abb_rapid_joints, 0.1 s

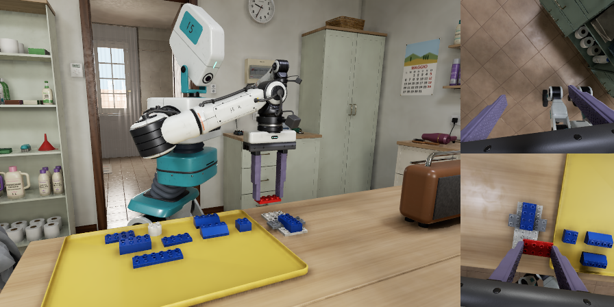R joints 85 62 -67 101 91 -109 89, 444 -346 78, 0 0 -100, -77 -64 0, 57. L joints 132 61 -97 106 -61 112 -121, 368 301 217, 0 0 -100, 15 -99 0, 128. Torso joints 278. Base. Camera 570 -1047 315, -31 93 -18, 95 31 1
T_ROB_R: MoveAbsJ [85.3,62.3,-66.6,101.5,91.4,-109.3,89.4], vmax, fine, tool0;
T_ROB_R: g_MoveTo 56.6;
T_ROB_L: MoveAbsJ [131.7,60.5,-96.8,106.1,-60.8,111.9,-121.0], vmax, fine, tool0;
T_ROB_L: g_MoveTo 128.0;
Set_torso [278.4];
Set_base [0.0,0.0,0.0];

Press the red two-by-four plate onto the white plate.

T_ROB_R: MoveAbsJ [85.1,58.4,-68.1,101.1,90.8,-107.7,93.2], vmax, fine, tool0;
T_ROB_R: g_MoveTo 46.6;
